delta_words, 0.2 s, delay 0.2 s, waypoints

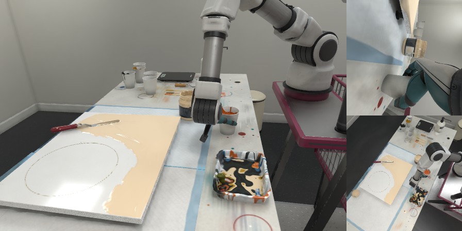R 176 414 838, 76 50 42, -49 0 87, 64, tips 15 5 124, 21 82 125, 4 87 125, -13 87 122. Camera 1230, -2 42 91, 100 4 0

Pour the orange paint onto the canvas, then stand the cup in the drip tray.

R left 5 up 28 near 4 tipaway 0 close 20t500516499i500493500m500494500r500497500
